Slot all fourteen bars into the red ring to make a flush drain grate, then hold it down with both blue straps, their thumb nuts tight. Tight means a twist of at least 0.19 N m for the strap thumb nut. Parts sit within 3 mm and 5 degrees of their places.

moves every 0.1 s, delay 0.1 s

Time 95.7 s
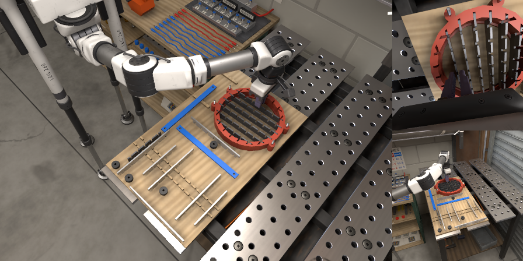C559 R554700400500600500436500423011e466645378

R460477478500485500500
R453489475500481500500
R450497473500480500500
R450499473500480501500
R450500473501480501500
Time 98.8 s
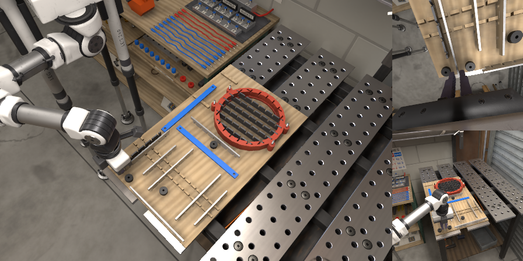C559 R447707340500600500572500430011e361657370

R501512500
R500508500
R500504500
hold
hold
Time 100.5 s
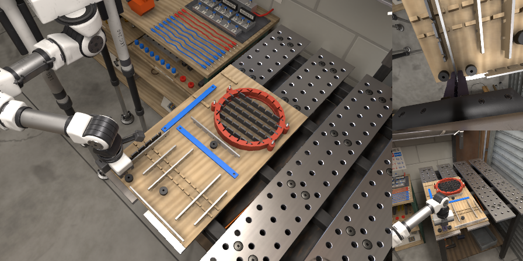C559 R447711340500600500572500430003e361658370

R499494500
R500492500
R500490500
R500489500
hold
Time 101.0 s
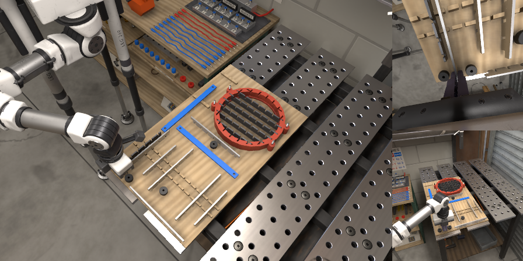C559 R447711340499600500572501430003e361658370

R499488500
hold
R499489501
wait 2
R499489501
R499488501499500500500
hold
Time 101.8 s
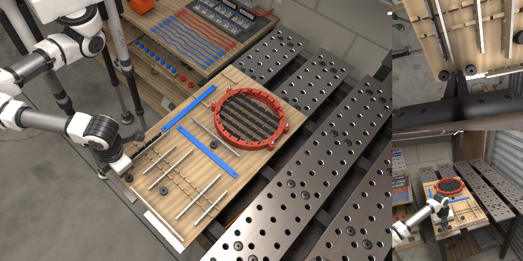C559 R447710340499600500572500430003e361658370

hold
R499489501
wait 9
R499489501
hold
hold
R499490501500500500500
hold
hold
R499488501499500501500
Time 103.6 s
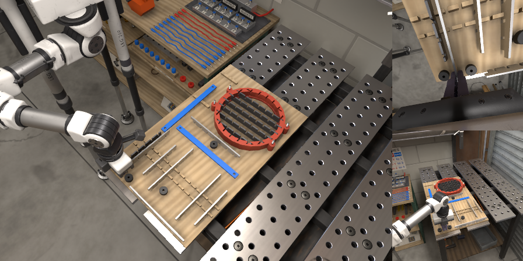C559 R447710340499600499572500430003e361657370

hold
R499488501
R500481501
hold
R499484501
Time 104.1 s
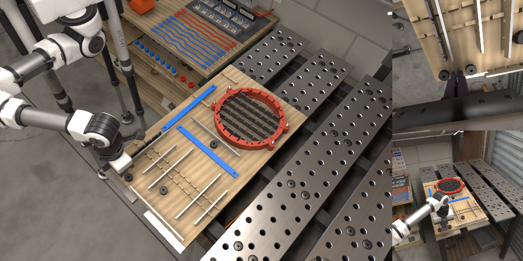C559 R447707340498600498572500430003e362655370

R499490501500500500500
hold
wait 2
R499489501499500500500
hold
hold
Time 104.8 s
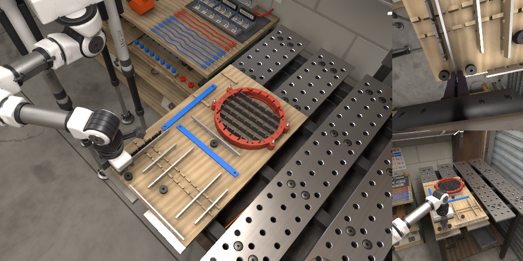C559 R447706340498600498572500430003e362655370

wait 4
R500484501497500503500
R500480502495500505500
R500481502
hold
R500490501499499501500
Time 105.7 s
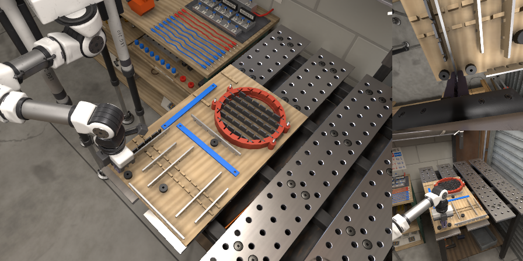C559 R448703340493600493571500430004e364651370

R500490501
R500489502
hold
R500489502499500501500
hold
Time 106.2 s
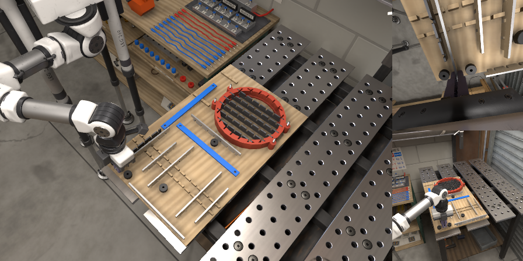C559 R448703340493599493572500430003e364651370

hold
hold
R500489502
hold
hold
R500489502499500500500
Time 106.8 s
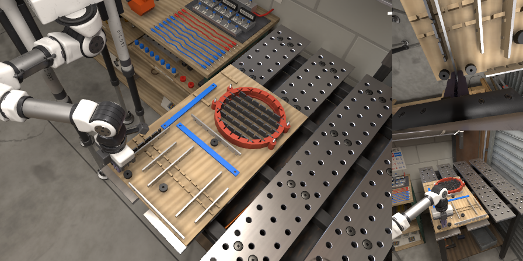C559 R448703340492599492572500430003e364650370

hold
hold
hold
R501484502502499498500
R501478502504499496500
R501477503505500494500
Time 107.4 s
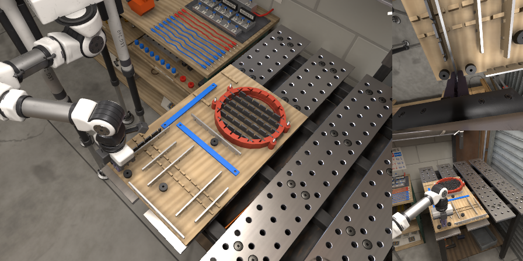C559 R448700340494600494572500431004e364650370

R501481503506500494500
R501485502
hold
R500489502500499499500
R500490502
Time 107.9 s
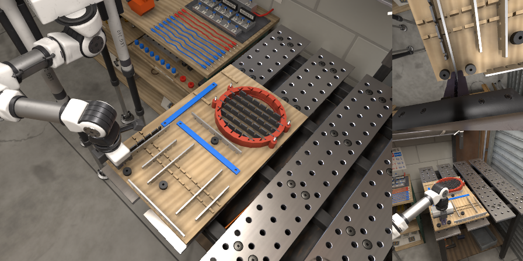C559 R448697341499600500572500430003e363651370

hold
hold
R500491502
R500492501501500499500
R500493501
R500493501
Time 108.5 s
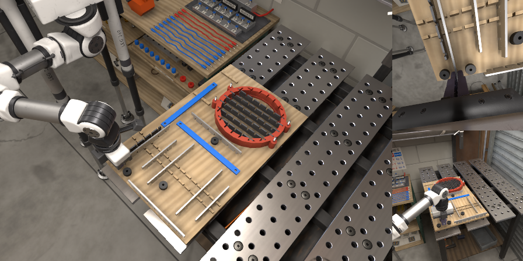C559 R448698340499600500572501430003e363652370

R500494501
R500495501501500499500
R500495501
R500495501501500498500
R500496501
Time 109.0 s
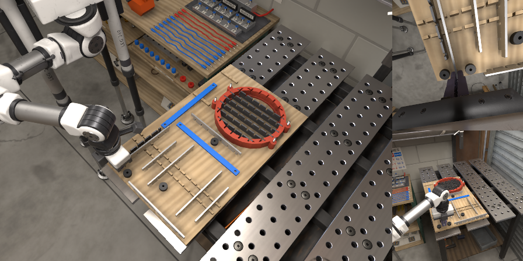C559 R448701340501600502572501430003e362654370

R500497501
R500497501501500498500
R500497501
R500496501
R500496501501500499500
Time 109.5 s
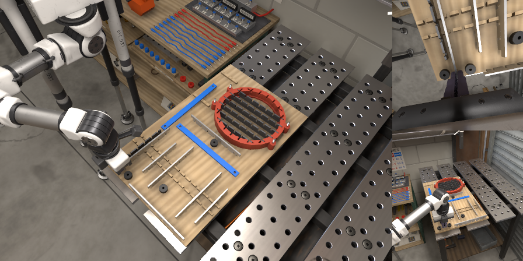C559 R448704340502600503572500430003e361656370

R500496501501500499500
R500496501501500498500
R500496502
R500495502
R500494502501500499500
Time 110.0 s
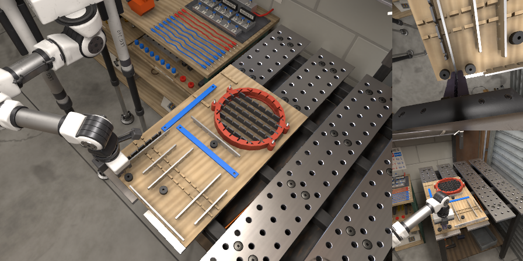C559 R447707340504600504572500430003e360659370

R500493501
R500493501
hold
R500491501500499499500
hold
hold
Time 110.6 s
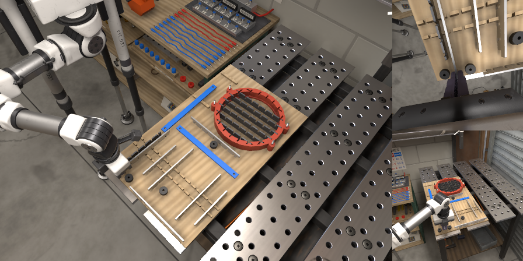C559 R447708340504600505572500431003e360659370

hold
hold
hold
hold
hold
hold
R500490501
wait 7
R500490501
hold
hold
R500490502500500500500
hold
hold
R500489501
hold
hold
hold
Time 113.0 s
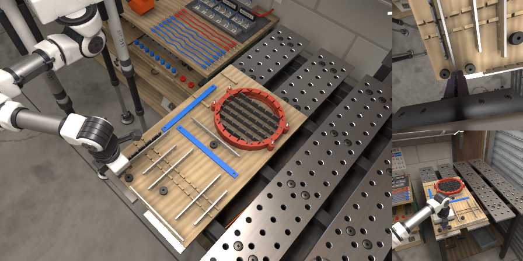C559 R447708340503600505572501431003e360659370

hold
hold
hold
hold
hold
hold
hold
hold
R500489502
hold
hold
R500490501500500499500
hold
hold
R500489501
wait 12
R500489501500500500500
hold
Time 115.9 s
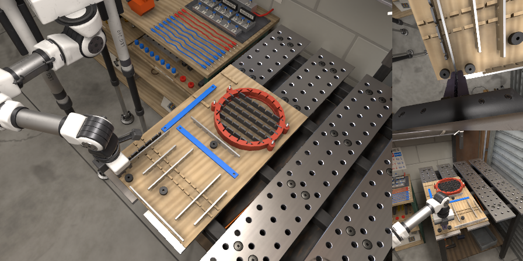C559 R448707340503600504572500431003e361658370

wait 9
R500489502
hold
hold
hold
hold
hold
hold
hold
R500489501
hold
hold
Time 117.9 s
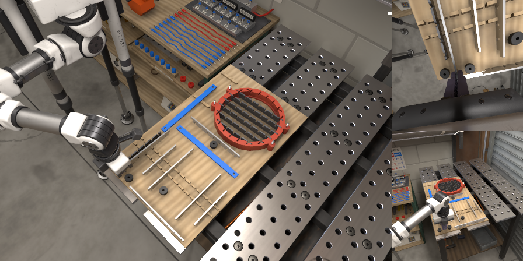C559 R448707340503600504572501431003e361658370

R500490501499500499500
hold
hold
hold
R500489501500500500500
hold
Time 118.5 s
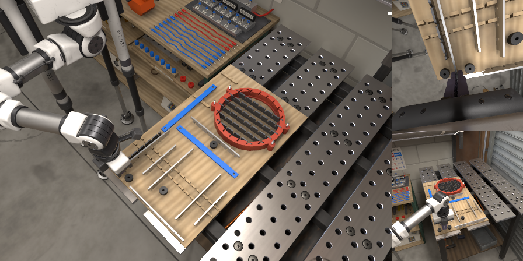C559 R448707340503600503572500431003e361658370

hold
hold
hold
hold
hold
hold
hold
hold
hold
R500489501
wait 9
R500489501
hold
hold
hold
hold
hold
hold
R500489502
hold
hold
R500490501500500500500
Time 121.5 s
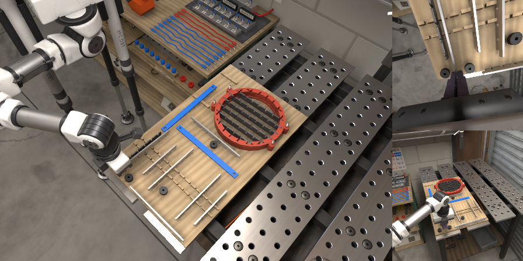C559 R448706340502600503572500430003e361657370

hold
R500489501
hold
hold
hold
hold
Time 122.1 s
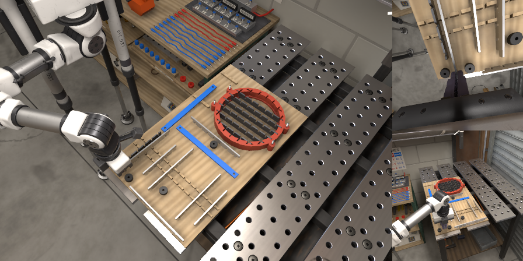C559 R448706340502600503572501431003e361657370

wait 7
R500489501
hold
hold
hold
hold
R500489502499500499500
hold
hold
hold
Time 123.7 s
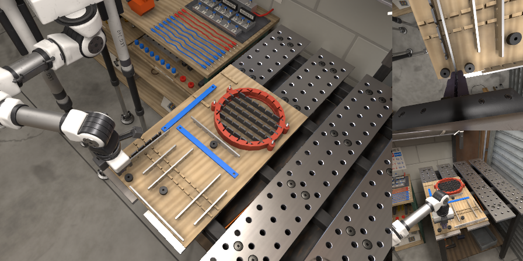C559 R448706340502600502572500431003e361657370

hold
hold
R500490501500500500500
hold
R500489501
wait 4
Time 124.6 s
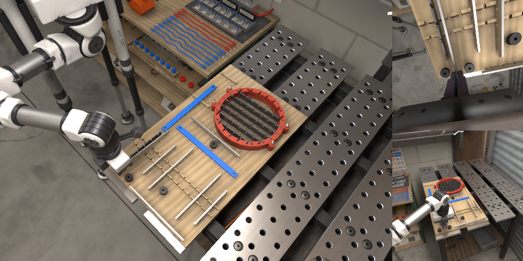C559 R448706340501600502572500431003e361657370

hold
hold
hold
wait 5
R500491501
hold
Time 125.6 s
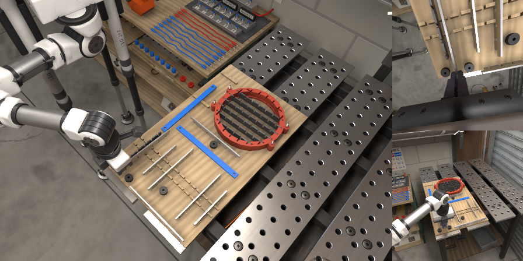C559 R448705340501600502572500431003e361656370

hold
R500491501500500500500
hold
hold
R499492501
hold
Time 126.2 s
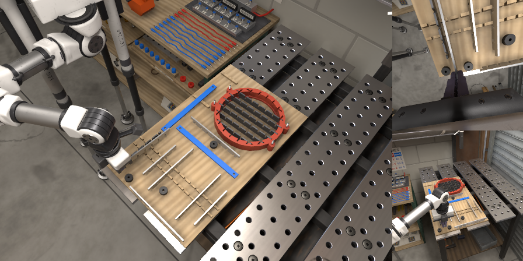C559 R448702340501600501572500431003e362655370

R500509500
hold
hold
R500499501
hold
R500498500500500500500
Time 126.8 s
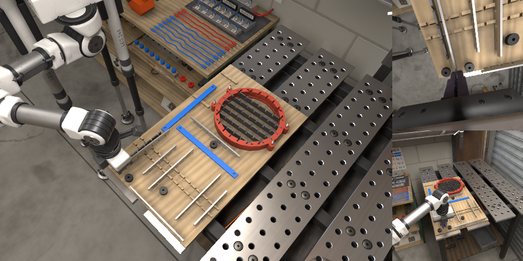C559 R448704341501600502572500431003e362656370

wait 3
R500499501
hold
R500498500500500500500
hold
hold
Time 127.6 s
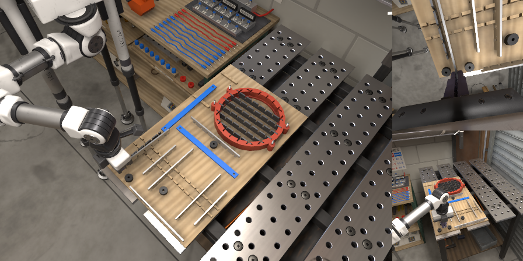C559 R448704340501600501572500431003e362655370

hold
R500499501500500500500
R500498501
hold
hold
R500499500500500500500
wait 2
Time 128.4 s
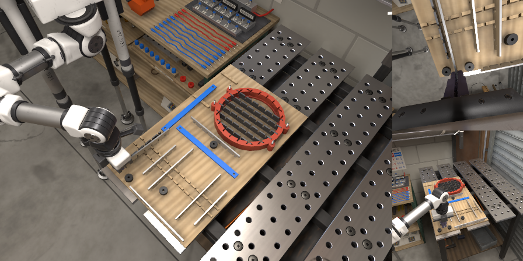C559 R448703341500600500572500431003e362655370

hold
R500489500
R501477501
R504463504500502500500
R509457510500504500500
R519465522500510500500
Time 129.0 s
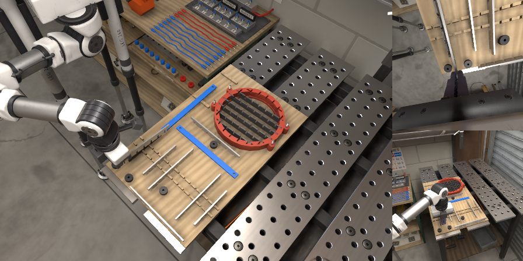C559 R449692342500600500571500429003e364648371

R529478534500515500500
R535490540500517500500
R536496542500518499500
R536499542501518499500e527490491
R535500542501518499500e532498487
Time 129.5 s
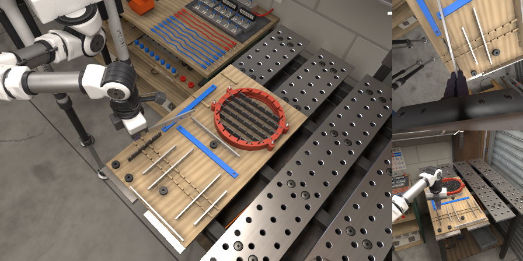C559 R464684361500600499548499412003e376637368

R536500542501518499500e536502485
R536500542500518499500e539500487
R536499542500518499500e543501488
R536499542500518499500e545500491
R536500541501518499500e548503492
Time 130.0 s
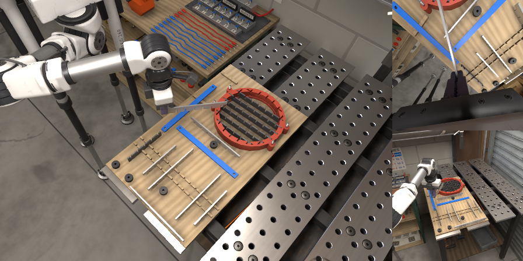C559 R483684383500600500517500402003e397637362

R536500541501519499500e550500496
R536500542500519499500e552502498
R536499542500518499500e553501502
R536499542500518499500e552497507
R536499542501518499500e553500510
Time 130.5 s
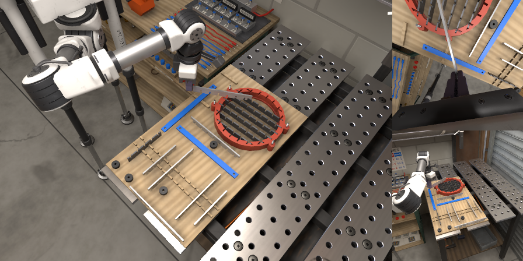C559 R501684405500600500484500401003e425637363

R536499542500518499500e551499514
R536499541500518499500e552502517
R536499541500518499500e551504519
R536500542500518499500e547500523
R536502542500518499500e544496528
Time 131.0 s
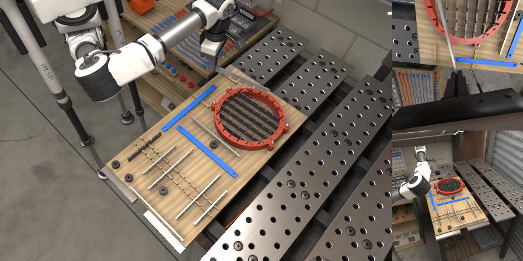C559 R520684428499600500452500412003e452637372

R535505541500518498500e544507527
R530514535500516498500e538514522
R523523527500512499500e530514518
R513524515500507499500
R504520505
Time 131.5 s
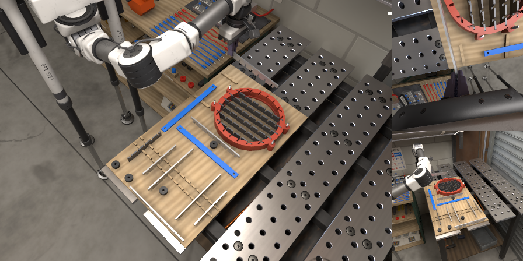C559 R535691446500600500430500428003e470642383

R500511500
R500504499
R500500500500500500500
hold
hold
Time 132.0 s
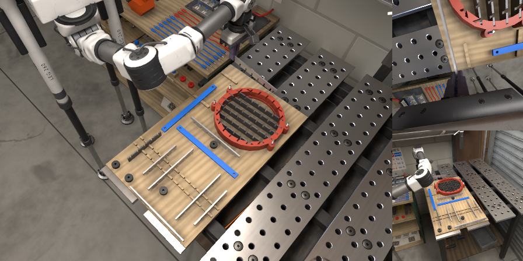C559 R535695446500600501429500429003e470644383

R500506500498500498500
R500514500496500497500
R500519500495500496500
R500520499496500496500
R500520500496500496500
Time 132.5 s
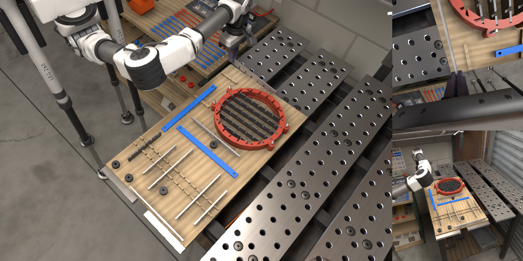C559 R535701446504600496429500429003e470644383

R500520499496500496500
R500518500
R500515500498500498500
R500508500
R500504500
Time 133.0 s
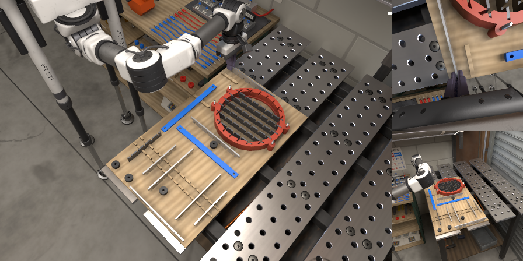C559 R535710446509599491429500429003e471646383

hold
hold
R500505500501500501510
hold
hold
hold
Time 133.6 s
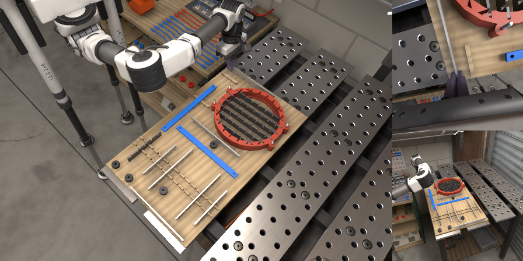C559 R535710446509599491429500429003e471646382

hold
hold
hold
R500499500
hold
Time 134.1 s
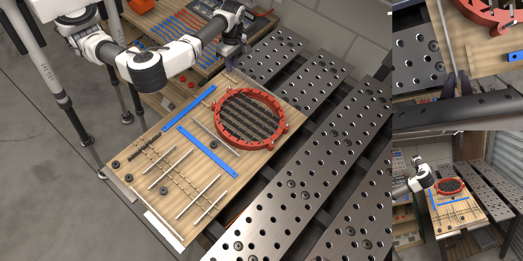C559 R535711446509599491429500429013e471647382

hold
hold
R499493501
R499487501501500501500
R499484501504500504500
R500486500506500506500
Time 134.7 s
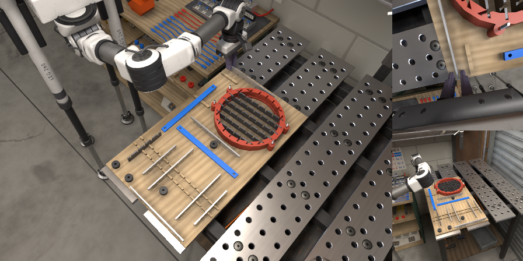C559 R535707447506600494430500429013e470645382

R500490500506500506500
R500494500504500504500
R500497500502500502500
hold
R500500500
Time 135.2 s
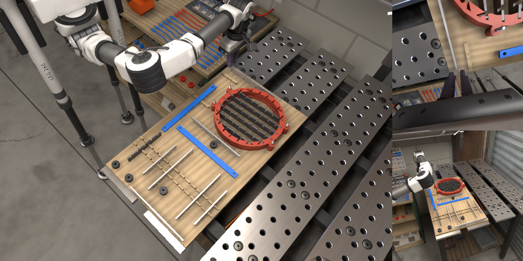C559 R535703446500600500429500429013e470647382

hold
R500498500
R498490498500499500500
R495480494500498500500
R485476483500491500500
R474479471500483500500
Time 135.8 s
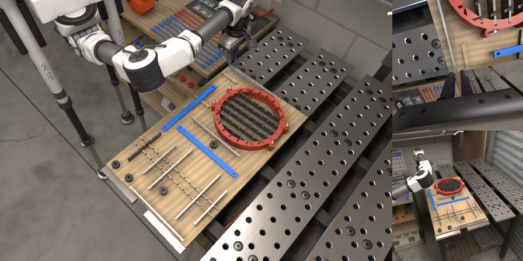C559 R532697443500600500434500425013e467644380

R468487462500479500500
R465494460500478500500e459510469
R464499460500478501500
R464500459500478501500
R464500459500478501500
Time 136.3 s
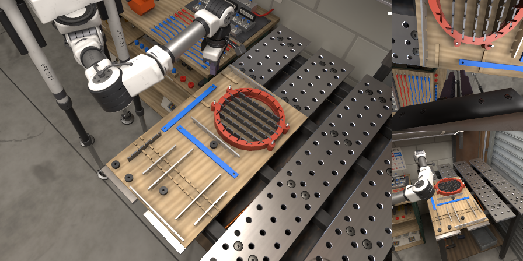C559 R515693423501600500467500405013e445648365

R464500459500478501500
R465501459500478501500e448503485
R465501459500478501500e446500489
R464500460500478501500e445499493
R464500460500478500500e446500497
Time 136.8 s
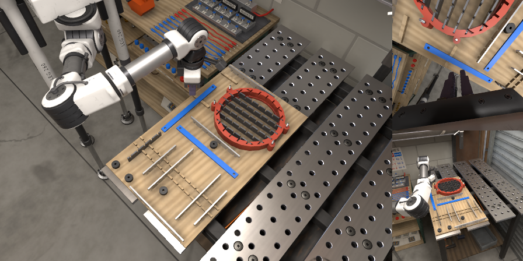C559 R496693401500600501507501400013e418651357

R464500459499478500500e445497501
R464500459500478501500e447498504
R464500460500478501500e451503506
R465500460500478501500e453500509
R465502460500478500500e455502511
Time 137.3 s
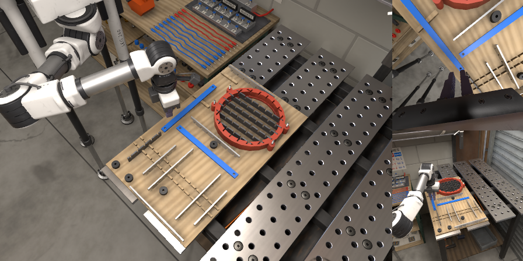C559 R478693379500600500545500411013e390651359

R465504460500478500500e458498514
R469512464500479501500e464503512
R474519470499482501500
R485523483500489500500
R494520493
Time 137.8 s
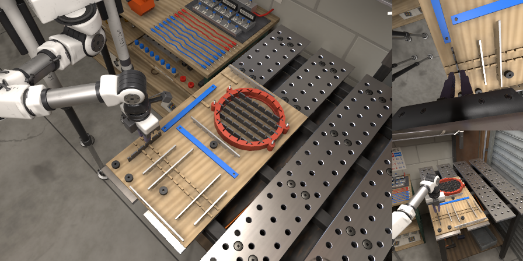C559 R464700362501600501571500430013e373655364

R499512499
hold
hold
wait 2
R500504501500500500503
R500508501500501500500
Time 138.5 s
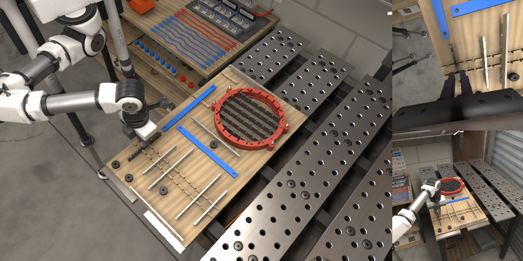C559 R463703362500600500572500430013e373657363

R500511500
R500511500500500500497
R500510500
R500507500
hold
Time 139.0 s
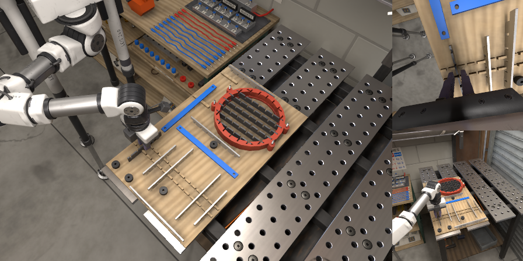C559 R463709362500600500571500430011e372659363

R500501500
hold
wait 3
R500500500500500500489
hold
hold
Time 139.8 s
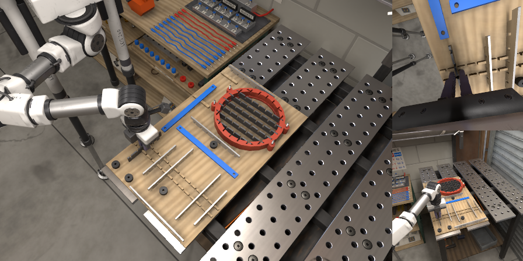C559 R463709362500600500571500430004e372660363

hold
hold
hold
R500490500
R501478500
R504464502499502500500
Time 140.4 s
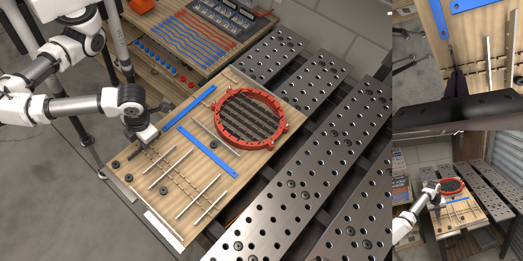C559 R463705362500600500571500430003e373657363

R510458505500504500500
R524465511500510500500
R538478516500517500500
R546489519500520500500
R547496520500521500500
